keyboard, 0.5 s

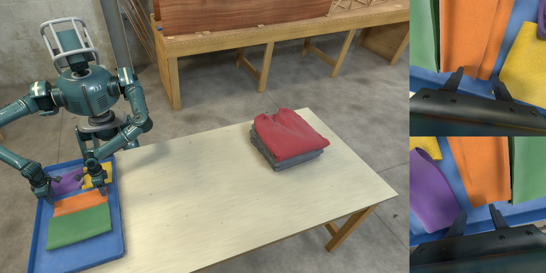R -754 1070 659, 1 100 -4, 33 -4 -94, 50. L -534 1111 736, 5 99 -13, -32 14 93, 63. Base. Camera 1938, 0 70 71, 100 0 0

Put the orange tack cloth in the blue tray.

L> f3
